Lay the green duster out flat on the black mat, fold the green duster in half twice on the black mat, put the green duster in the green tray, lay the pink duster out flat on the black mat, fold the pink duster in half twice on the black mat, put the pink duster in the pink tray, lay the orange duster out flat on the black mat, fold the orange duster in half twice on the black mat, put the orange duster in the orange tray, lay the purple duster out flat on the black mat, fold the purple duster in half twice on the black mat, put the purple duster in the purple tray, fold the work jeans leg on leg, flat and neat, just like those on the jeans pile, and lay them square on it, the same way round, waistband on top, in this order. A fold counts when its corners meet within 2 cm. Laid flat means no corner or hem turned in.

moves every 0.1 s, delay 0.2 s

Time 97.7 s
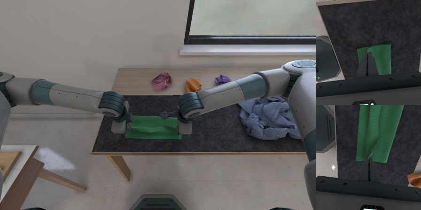C549 R527644339499597523502477597002e609558329 L462643338500597523502477597002e379563320 E500549

R500469535496499500500 L501469535496500500500
R502474539496499500500 L503474538496499500500
R503479543496499500500e497484501 L505479540496499500500e513483509
R503486545496500500500 L505486543496499500500
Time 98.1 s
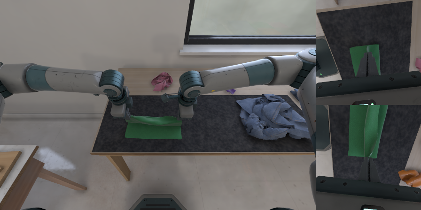C549 R527634349499598518501482598002e610551329 L462633348499598518502482598002e380556321 E500549

R502493546496500500500 L504492544496500500500
R502498547496500500500 L504499545496499499500
R503501548497499500500 L504504545496499499500
R503508546497499500500 L503511544497499500500
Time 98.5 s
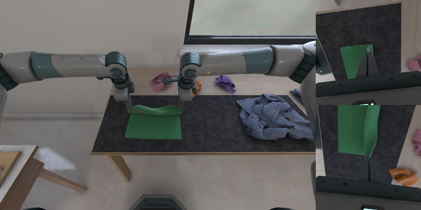C549 R527630363500599512501488599002e607549330 L463629362499599513501487599002e385553324 E500549

R503515543497499500500 L503517541497500500500
R503521540496499500500 L502523538497500500500
R502525538496500500500 L502528535496499500500
R503529536497500500500 L501532532497499500500
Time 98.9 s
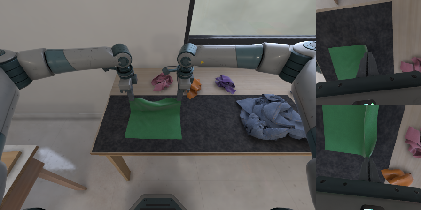C549 R528633378500600508500492600002e602552333 L464632376500600508500492600002e392556328 E500549

R503534532497500500500 L500535529497499500500
R503538527497499500500 L500539525497500500500e528522509
R503540522497499500500 L500540522497500500500
R503535515 L500534517
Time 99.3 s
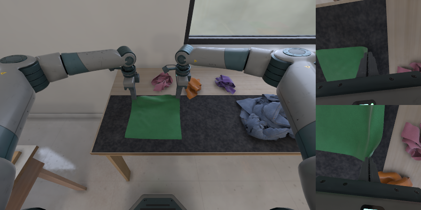C549 R529642389499600503500497600002e594559335 L464643386500600503499497600002e400563331 E500549

R503528510499500500500 L501526512499499500500
R501517504 L500515506
hold
L500502500500500500500
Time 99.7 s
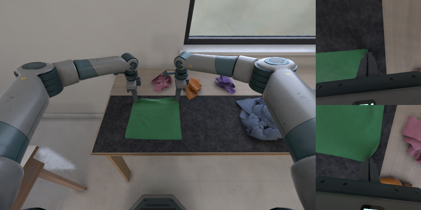C549 R530654394499600500499500600002e590565335 L464654392500600500499500600002e406568332 E500549

hold
L500499499
hold
hold
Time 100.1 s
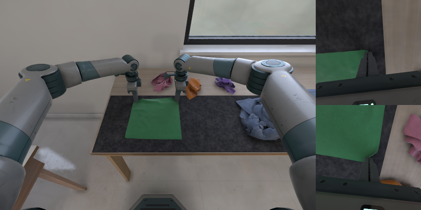C549 R530655395499600500499500600002e589566336 L464655393500600500499500600002e406569332 E500549

R500499499499500500540 L500499499499500500540
R500499499499500500540 L500499499499500500540
R500499499500500500540 L500499499500500500540
R500499499500500500522 L500499499500500500521
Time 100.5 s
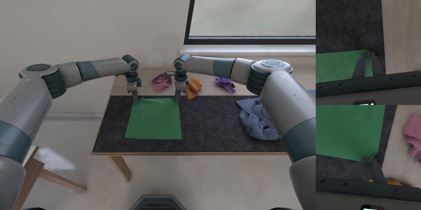C549 R530655395499600499499501600042e589566336 L464655393500600500499500600043e407569333 E500549

hold
hold
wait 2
R501490502 L501490501
R501482505 L502482504
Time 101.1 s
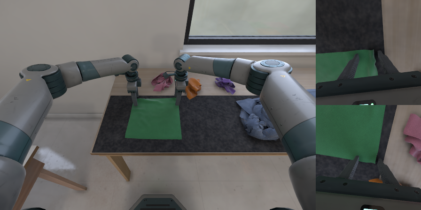C549 R530655395499600499499501600064e589566336 L464655393500600500499500600064e407569332 E500549

R501474508 L502474506
R500473508 L501473506
R500479506 L500480504
R500487503 L500488502
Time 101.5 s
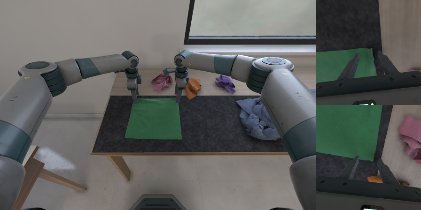C549 R530649397499600499499501600064e589563336 L465649394500600500499500600064e407566333 E500549

hold
hold
hold
hold
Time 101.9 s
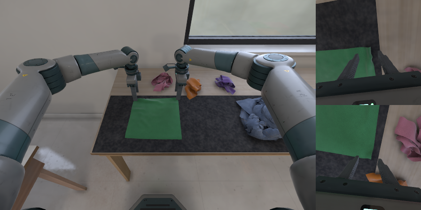C549 R530646398499600499499501600064e588561336 L465647395500600500499500600064e407565333 E500549

hold
R498505502500500500460 L499505501500500500460
R496512505 L498512503
R495522506 L498520503
R495527504 L498525502
R497526501 L499524501e509512501
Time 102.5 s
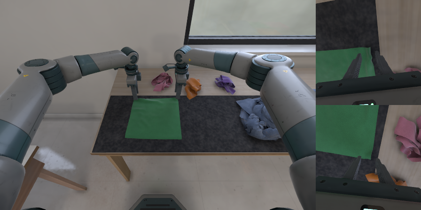C549 R529648399499600499499501600024e586563337 L464649396500600500499500600023e408566334 E500549

R499520500 L500519500
R501512499 L501511499
R501505499
L501502499
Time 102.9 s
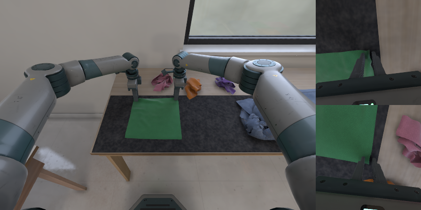C549 R528656400499600499499501600024e583567337 L464656396500600499499501600024e410569333 E500549

hold
hold
hold
R500501498500500500493 L500502497500500500493
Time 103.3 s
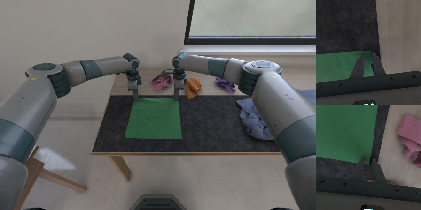C549 R528656400499600499499501600024e583568337 L464656397500600500499500600024e410569334 E500549

R500502496 L500501495
R500501495501500500493 L500502495501500500493
R500501494 L500502494
R500501494500500500497 L500501494500500500496
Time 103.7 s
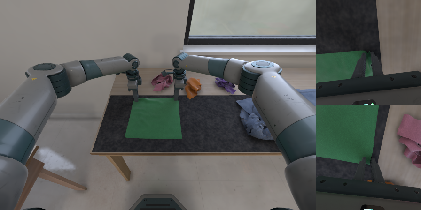C549 R528656400499600499499501600011e584568337 L464656396500600499499501600010e410569334 E500549

R500501493 L500501493
R500501494500500500497 L500502494500500500497
R500501494 L500502494
hold
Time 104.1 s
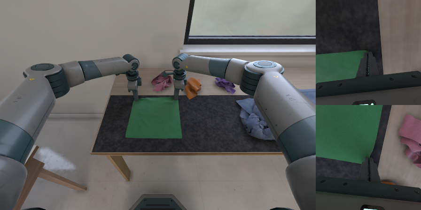C549 R528656398499600500499500600002e585567337 L464656395500600500499500600002e409569333 E500549

hold
hold
hold
hold
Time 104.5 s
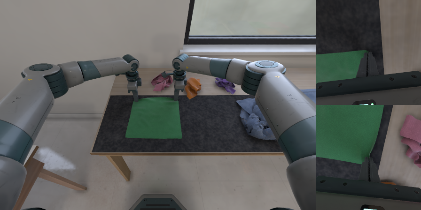C549 R528656398499600500499500600002e586567337 L464656394500600501499499600002e408569333 E500549

R500494495 L500494494
R500486492501500500500e505490500 L499486491500500500500
R500475487502500500500 L499476487502500500500
R500467483503500500500 L499467483503500500500
R500465478504500500500 L499464479504500500500
R500465475504500500500 L499464477504501500500
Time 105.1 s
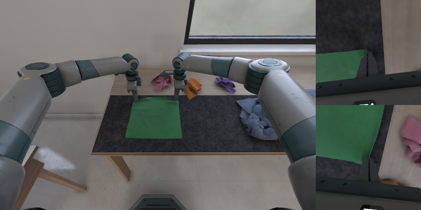C549 R528652395499600501499499600002e590563336 L464652392500600502499498600002e404566332 E500549

R500466471504500500500 L498467474504501500500
R500467468503500500500 L497469471504500500500
R500470465504500500500 L497471468503500500500
R500473463504501500500 L498473467503500500500e479484491
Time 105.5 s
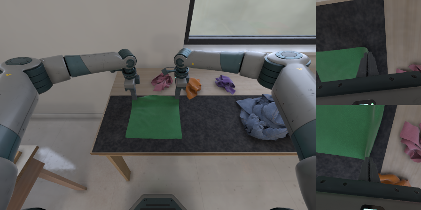C549 R528642388499600506499494600002e598556334 L464641385500600507500493600002e396560329 E500549

R499477461504501500500e519485492 L499476465504500500500
R499480460504500500500 L500480463504500500500
R499485459504500500500 L499484461504500500500
R499490458504500500500 L498489458504501500500
